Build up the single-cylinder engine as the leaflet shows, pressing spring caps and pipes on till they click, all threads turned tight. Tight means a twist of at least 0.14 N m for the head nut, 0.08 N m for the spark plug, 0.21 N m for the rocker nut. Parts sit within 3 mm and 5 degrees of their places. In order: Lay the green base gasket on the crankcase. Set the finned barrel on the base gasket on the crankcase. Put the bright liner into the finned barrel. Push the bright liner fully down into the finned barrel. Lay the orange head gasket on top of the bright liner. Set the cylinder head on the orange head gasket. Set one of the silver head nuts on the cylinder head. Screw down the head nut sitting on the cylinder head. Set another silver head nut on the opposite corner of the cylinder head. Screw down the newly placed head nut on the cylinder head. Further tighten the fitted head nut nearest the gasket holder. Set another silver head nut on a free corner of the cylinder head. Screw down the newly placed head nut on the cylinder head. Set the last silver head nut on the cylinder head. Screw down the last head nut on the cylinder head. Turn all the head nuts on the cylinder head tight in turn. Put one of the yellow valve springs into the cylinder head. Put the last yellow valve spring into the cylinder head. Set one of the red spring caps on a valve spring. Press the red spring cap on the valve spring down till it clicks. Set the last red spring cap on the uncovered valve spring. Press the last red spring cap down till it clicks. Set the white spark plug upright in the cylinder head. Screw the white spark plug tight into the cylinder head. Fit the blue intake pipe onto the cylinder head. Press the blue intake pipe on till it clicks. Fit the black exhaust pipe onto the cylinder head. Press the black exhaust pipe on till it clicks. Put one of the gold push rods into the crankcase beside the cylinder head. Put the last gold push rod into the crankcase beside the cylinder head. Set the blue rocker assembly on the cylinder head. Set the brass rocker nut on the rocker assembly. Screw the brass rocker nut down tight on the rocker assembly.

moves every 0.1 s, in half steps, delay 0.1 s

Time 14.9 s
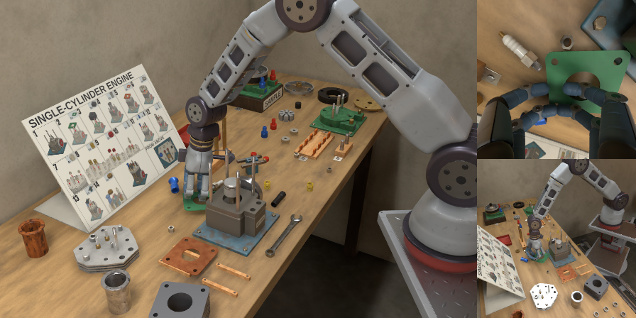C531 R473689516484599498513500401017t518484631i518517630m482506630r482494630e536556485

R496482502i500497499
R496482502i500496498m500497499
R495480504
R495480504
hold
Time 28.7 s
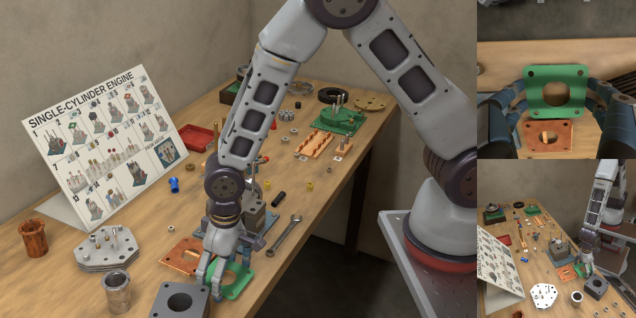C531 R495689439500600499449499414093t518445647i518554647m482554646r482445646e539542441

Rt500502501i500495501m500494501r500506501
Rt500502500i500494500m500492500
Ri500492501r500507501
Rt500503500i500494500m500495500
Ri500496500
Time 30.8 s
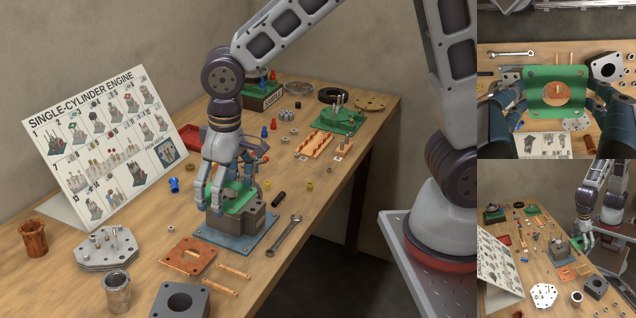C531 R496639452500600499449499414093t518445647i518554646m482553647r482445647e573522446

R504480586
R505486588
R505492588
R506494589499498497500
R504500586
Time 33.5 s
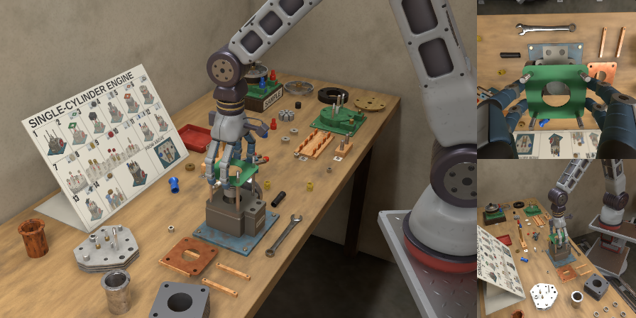C531 R498657486501600499450500413092t518445647i518554646m482553647r482446647e562528462

R499556502
R500552500
R500546500
R498534499
R498536499i500495501m500494500
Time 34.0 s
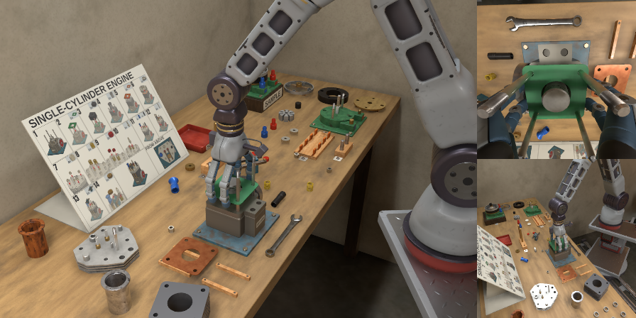C531 R498665486503600501450502414093t519444645i518553646m482553647r482447647e555532463

R500534500
hold
hold
hold
R502520501
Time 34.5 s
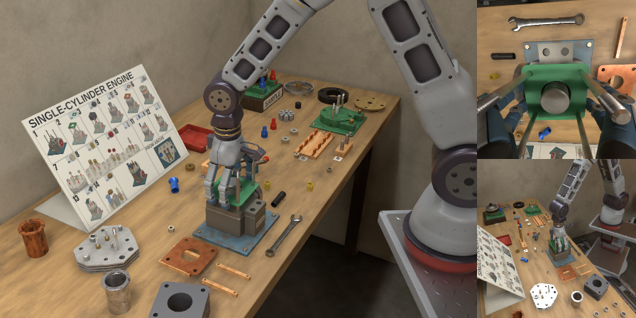C531 R498666486505600505449507414092t519445645i518552647m482552646r482448647e554533463

R503512499489498509500
R504504501489498512500
R504500501
R503500502
hold
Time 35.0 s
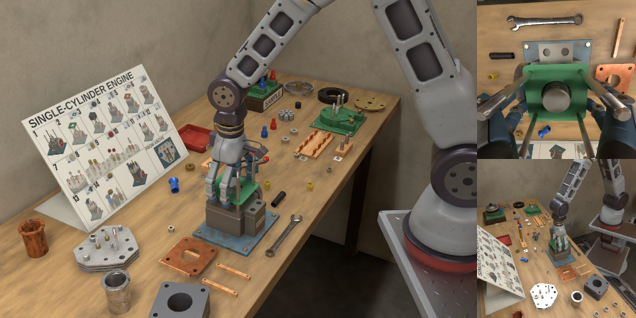C531 R499665486501600502449502414091t519446646i518553647m482552646r482448647e556531463

hold
hold
R500510500
R500514500
R500520500
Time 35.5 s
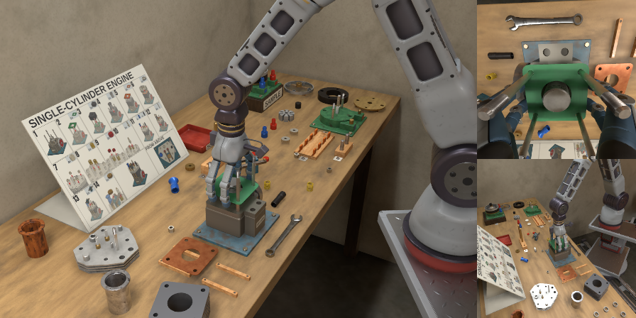C531 R499665486501600502449502414091t519445646i518553647m482551646r482448647e556531463

R502524501
R502528501
R503532499
R501532498
hold
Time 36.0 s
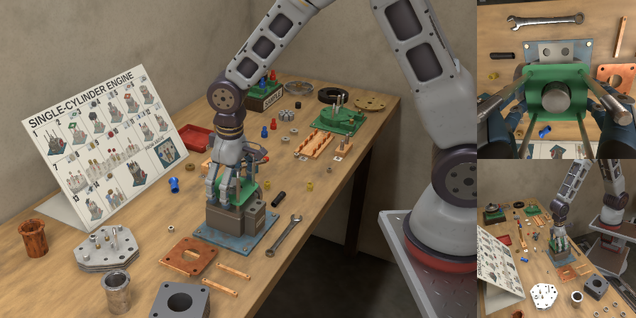C531 R498665486503600505449505414091t519445645i518553647m482551646r482448647e555532462

hold
hold
R503520499
R503510499
R503502499
R503496499
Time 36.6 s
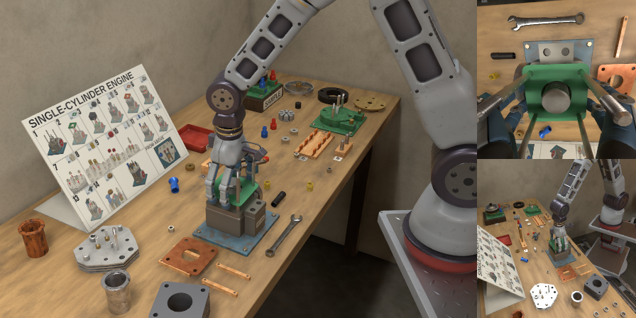C531 R499665486503600504449505414091t519446646i518553647m482551646r482448647e556532463

R502496501
R502498501
hold
hold
Rt500502500i500497500m500497500r500503500
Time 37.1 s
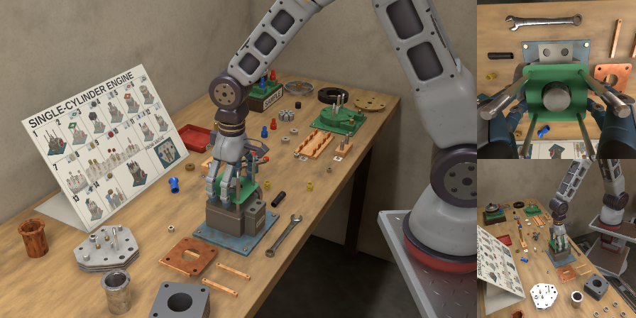C531 R499664486500600500450500414091t518445647i518553647m482551646r482448647e557531463

Rt500501500i500499500m500499500r500501500
Rt500499500i500501500m500501500r500499500
hold
Rt500499500i500501500m500501500r500499500
Rt500498500i500501500m500501500r500498500
Rt500496500i500503500m500503500r500496500
Rt500492500i500506500m500508500r500491500
Rt500492500i500506500r500489499
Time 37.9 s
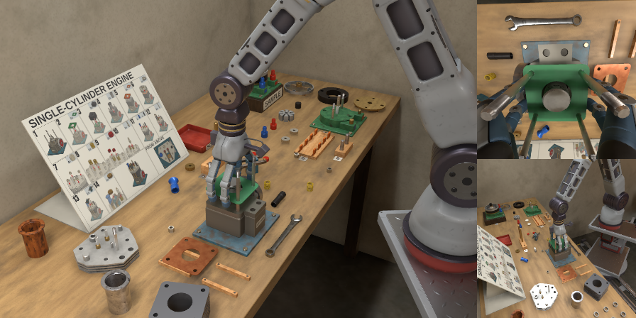C531 R499664486500600500450500414100t518441647i518557647m482556646r482446647e557531463

Rt500497500r500488499
Rt500501500r500486498
Rr500485497
Rr500484497
Rr500483496
Rr500481496
Rr500480495
Rr500479495
Rr500478494
Rr500477494
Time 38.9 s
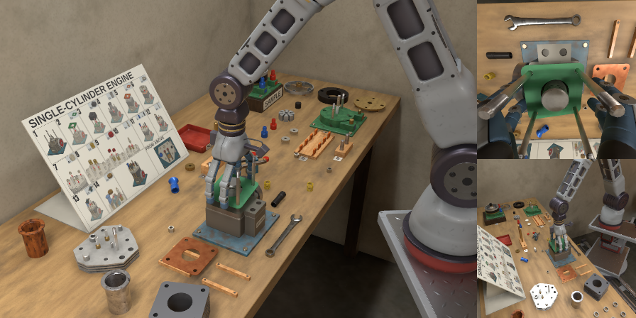C531 R498664486500600500450500413106t518439647i518561647m482561646r482444648e557531463

Rt500499500i500501499m500501500r500476493
R501500503i500502500m500502500r500492498
R500498500t500498500r500509503
R500496500t500499500r500514504
hold
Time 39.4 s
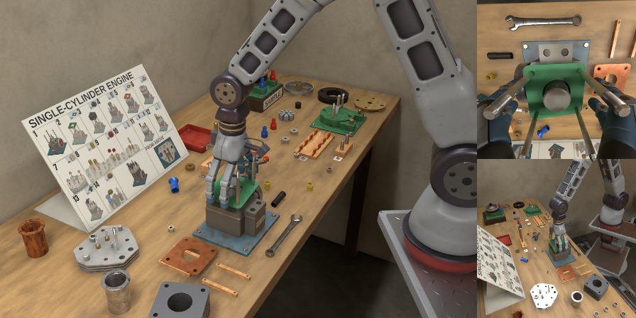C531 R499664486500600500450500414110t518437646i518563647m482562646r482431645e558531463

hold
hold
hold
R500488500
R500476500
R500470500
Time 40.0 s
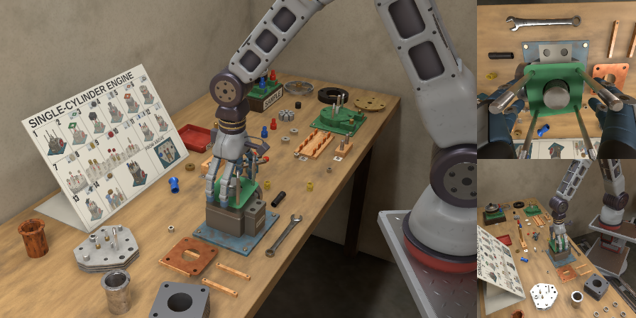C531 R499661486500600500450500414110t518437646i518563647m482562646r482436646e559530463

R500474500
R500484500
hold
hold
hold
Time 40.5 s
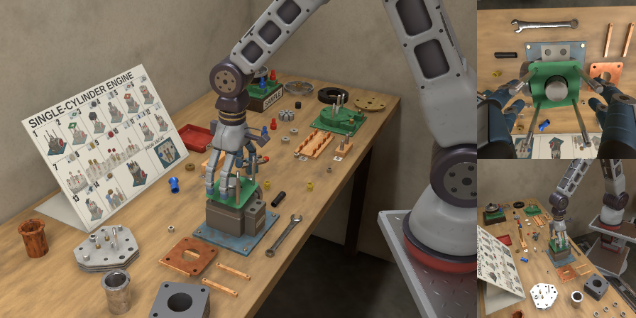C531 R499658486500600500450500414110t518437647i518563647m482562646r482438646e561528462

Rm500498500r500503500
Rt500504500i500496499m500494500r500507500
Rt500507500i500492499m500491500r500510500
Rt500510500i500490500m500489500r500511501
Rt500509500i500489500m500489500r500511500
Rt500507500i500489500m500488500r500512500
Rt500506500i500488500m500494500r500511500
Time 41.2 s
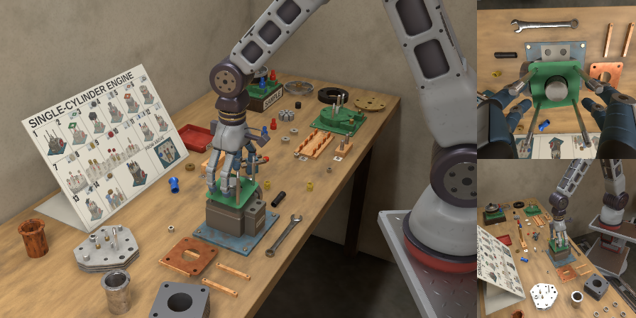C531 R499658486500600500450500414085t518449647i518550646m482548646r482452646e561528462

Rt500506500i500495500m500495500r500505500
Rt500507500i500495500m500496500r500504500
Rt500500501i500499500m500498500
Rt500509499i500479497m500480497r500521497
Rt500499500i500499500m500499500r500501500
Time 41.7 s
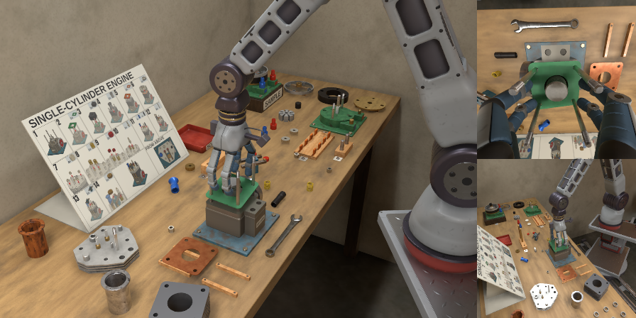C531 R499658486500600500450500414061t518458647i518535646m482535646r482467645e561528462

Rt500503499i500501500
Rt500502500i500507501m500507501r500492501
Rt500502500i500504500m500504500r500495500
Rm500501500r500498500
hold
hold
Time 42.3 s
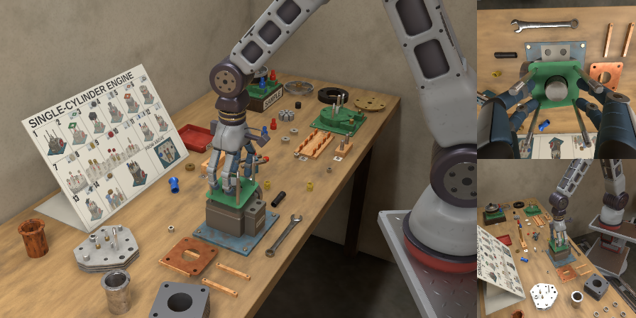C531 R499658486500600500450500414065t518459646i518541646m482540646r482460646e561528462

R500508500
R500516500
R500520500
R500516500
R500516500
R500518500
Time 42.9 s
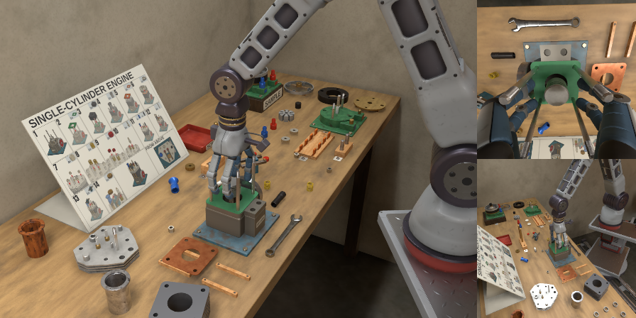C531 R499662486500600500450500414065t518459646i518541646m482540646r482460646e559530463

R500520500
R500520500
R500512500
hold
hold
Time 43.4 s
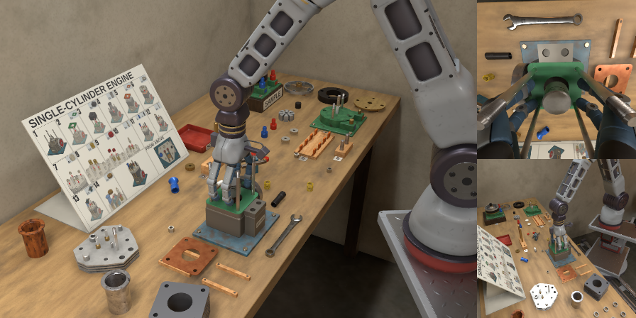C531 R499666486500600500450500414065t518459646i518541646m482540646r482460646e556531464

hold
R500480500t500497500i500504500m500504500r500496500
R500454500t500493500i500507500m500507500r500493500
R501418498t500490500i500510500m500510500r500490500
R500390500t500489500i500511500m500511500r500488500
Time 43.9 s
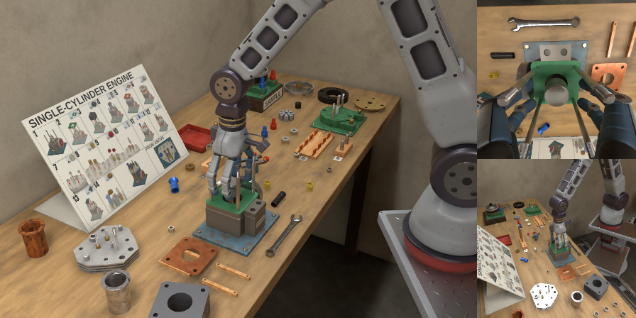C531 R499657486500600500450500414077t518453647i518546646m482546646r482454646e562528462

R500372500t500489500i500512500m500512500r500488500
R500374500t500489500i500512500m500512500r500488500
R499392497t500490500i500511500m500511500r500489500
R498420492
R489466466500496500500
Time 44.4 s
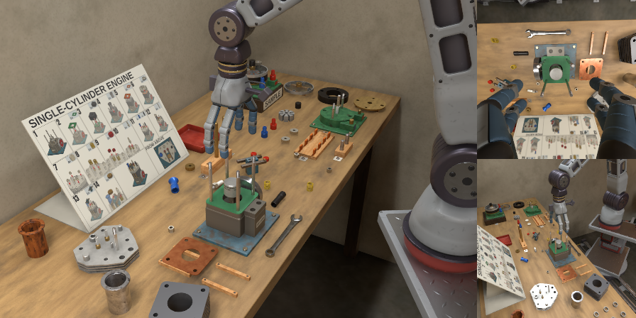C531 R499628486499600500450500414109t518437647i518563647m482562647r482437647e577521456

R480506438500492500500
R471536412498488499500
R468546395498484499500
R465552386500484500500
R465554386500484500500
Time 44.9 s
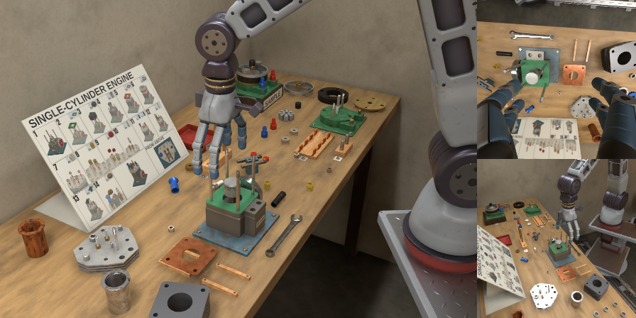C531 R490637460500600500461500408111t518436647i518564646m482564647r482436647e571523450

R465554386499484502500
R463552385499484502500
R463552385499484502500
R464554387497484501500
R464552387497484501500
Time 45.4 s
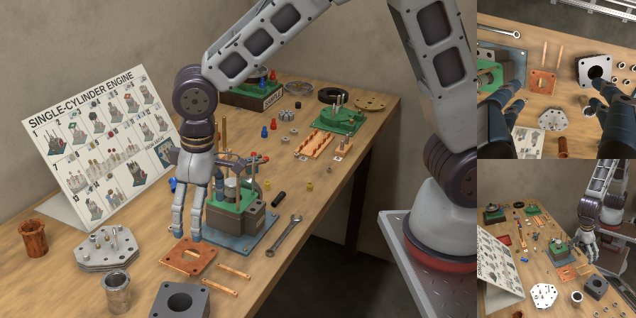C531 R482649433500600500473500404111t518436647i518564646m482564647r482436647e557529439

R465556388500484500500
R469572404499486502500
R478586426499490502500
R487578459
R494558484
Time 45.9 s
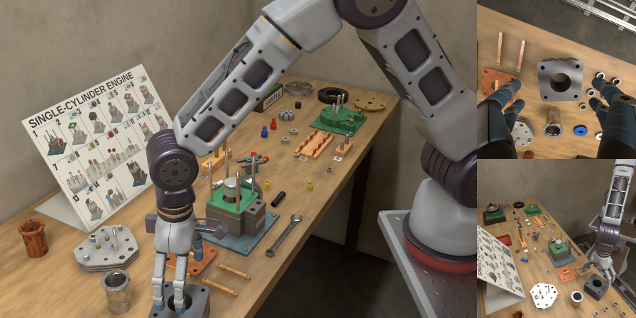C531 R475668411500600500483500401111t518436647i518564646m482564647r482436647e542540427

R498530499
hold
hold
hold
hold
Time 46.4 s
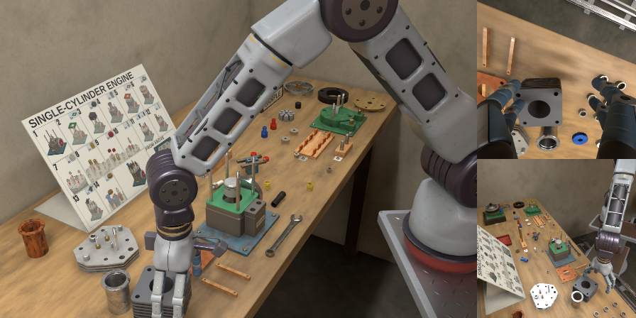C531 R475672411499600500483500401111t518436647i518564646m482564647r482436647e540542427

R493514510500498500500
R487532515
R488546514
R497548505
R501548503497498498500r500503502
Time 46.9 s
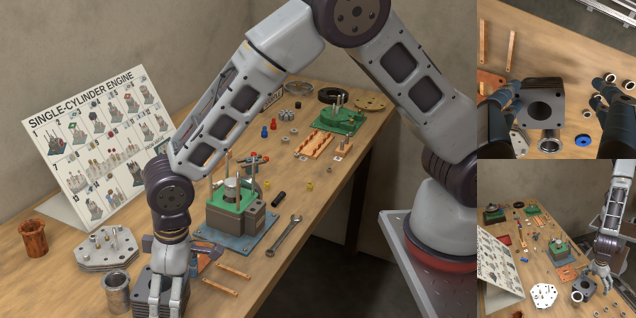C531 R472676413498600504483503401111t518436647i518564646m482564647r482432643e537545426

R502544504491498496500r500506504
R504538505r500508506
Rr500510506
Rr500513507
Rr500518508
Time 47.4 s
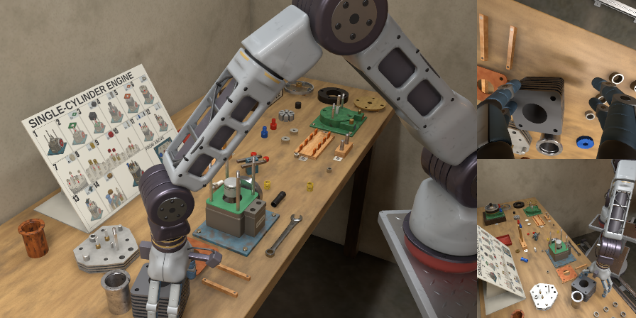C531 R472677414498600508484507402112t518436647i518564646m482564647r482421641e536546425

Rr500524509
Rr500529510
Rr500531510
Rr500534510
Rr500537509
Rr500540509
Rr500542509
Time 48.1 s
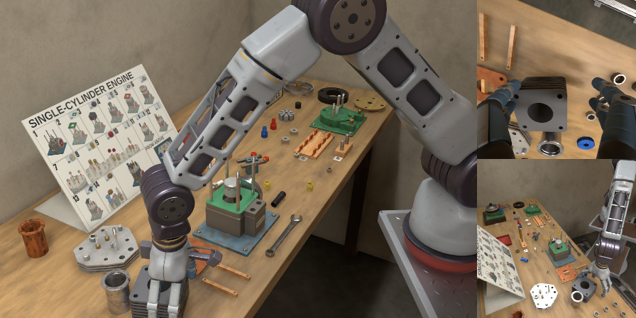C531 R472677414498600507484507402111t518436647i518564646m482564647r482424643e536546425

Rr500544508
Rr500547508
R508526496r500549507
R508518496r500550506
R508508496
R506500495r500548504
R503500495
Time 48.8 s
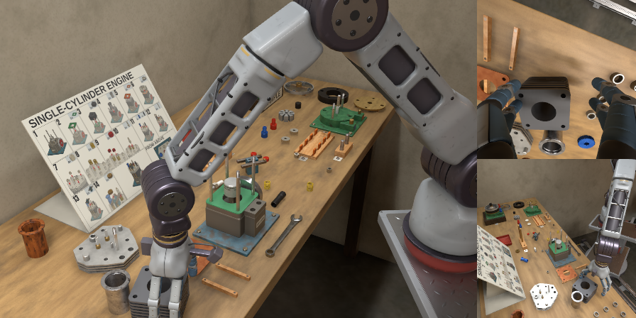C531 R472676415499600505484505401111t518436647i518564646m482564647r482436647e537545426

R502504494r500541501
Rr500536500
Rr500532500
Rr500528500
Rr500525501
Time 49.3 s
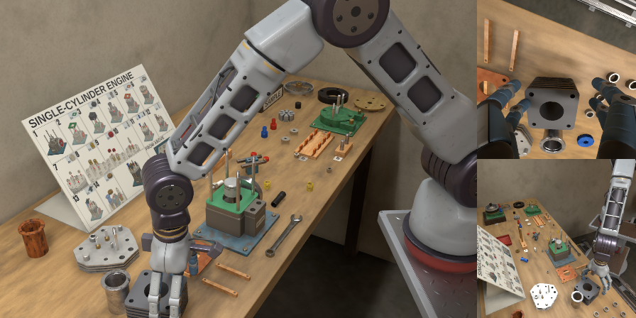C531 R473675414499600503483503401111t518436647i518564646m482564647r482447648e537544427

Rr500522501
R502512494r500520501
R502504494r500518502
R502484494r500516502
R493472500494500498500r500513502
R473474511496504499500r500508501
R458490522497508501500r500483498
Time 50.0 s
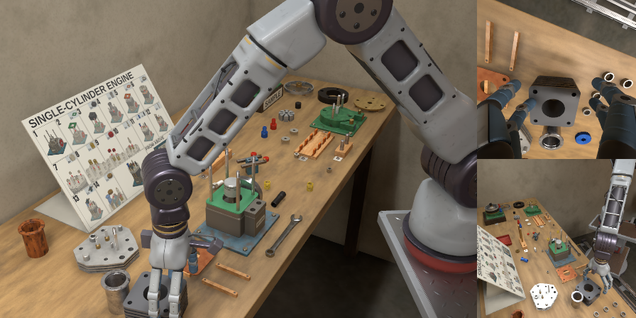C531 R471670415500600501482500402111t518436647i518564646m482564647r482460650e538543428

R453506526497508501500r500478497
R459512520498508499500r500480496
R476510513r500489497
hold
hold
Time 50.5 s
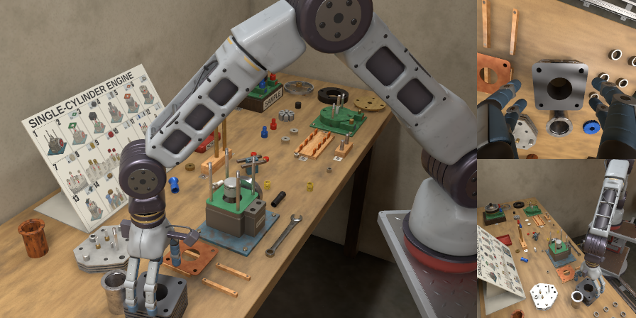C531 R463672419501600499477500403111t518436647i518564646m482564647r482438647e533548431

Rr500499500
hold
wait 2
R498514492502504501500
R497530486502508501500
R498544489500508500500
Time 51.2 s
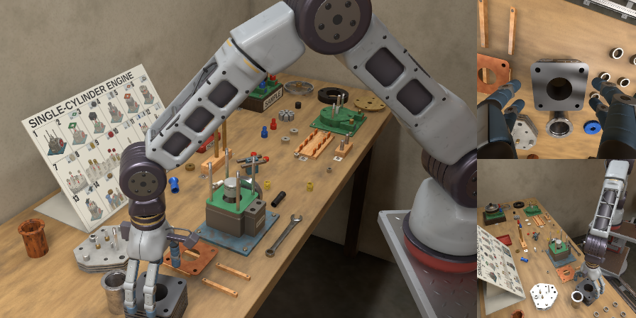C531 R463676417500600500474500403111t518436647i518564646m482564647r482436647e532549430

R499542497
R500528500
hold
hold
hold
Rt500504500i500496500m500497500r500504500
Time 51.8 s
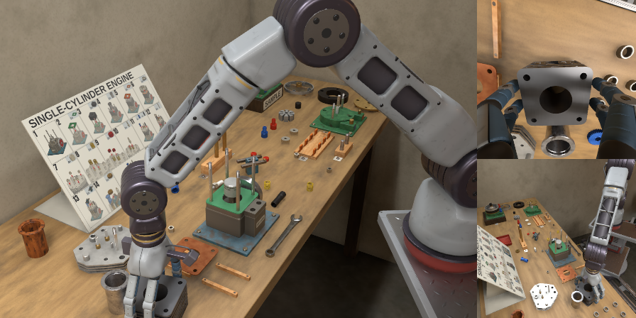C531 R462681417500600500473500404110t518437647i518563646m482563647r482437647e529552429

Rt500505500i500495500m500495500r500505500
Rt500505500i500495500r500505500
Rt500503500i500495500m500495500r500505500
Rt500502500i500494500m500495500r500505500
Rm500495500r500505500
Rt500502500i500494500m500495500r500505500
Rt500503500i500494500m500495500r500501500
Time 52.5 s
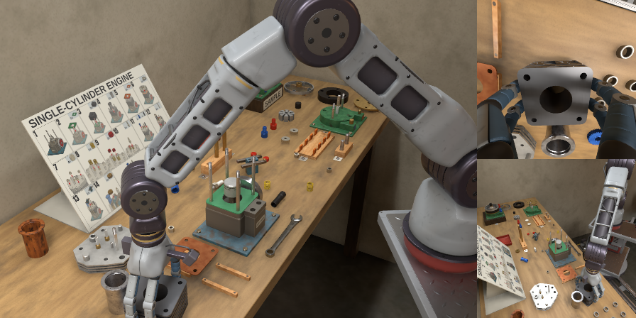C531 R462681417500600500473500404096t518443647i518554646m482555646r482444646e529552429

Rt500504500i500499500m500499500
Rt500504500
Rt500510501i500483501m500483501r500518501
Rt500522500i500464497m500465497r500536498
Rt500532497i500451491m500451491r500549492
Rm500453491
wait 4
R500480500
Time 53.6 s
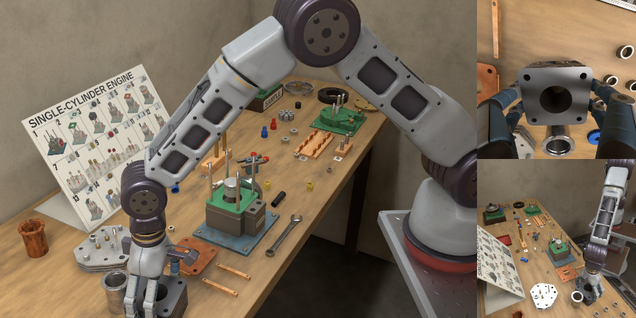C531 R462681417500600500473500404089t518446647i518552647m482552647r482446647e529552429

R500454500
R500412500
R502376501
R506360512
R514368529500502500500
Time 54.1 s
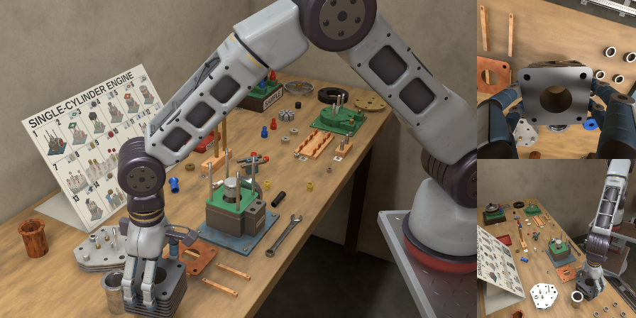C531 R463662417500600500473500404089t518446647i518552647m482552647r482447647e540542431

R529388557500506500500
R540406579500508500500
R551428599500510500500
R555446606500512500500
R557458610500512500500
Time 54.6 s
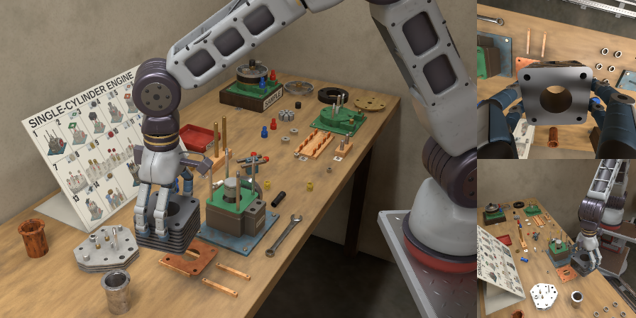C531 R474637439499600499466499406089t518446647i518552647m482552647r482447647e557529442

R556462612501512498500
R557464615503512499500
R559466616503512499500
R560466614500512500500
R556468612500512500500
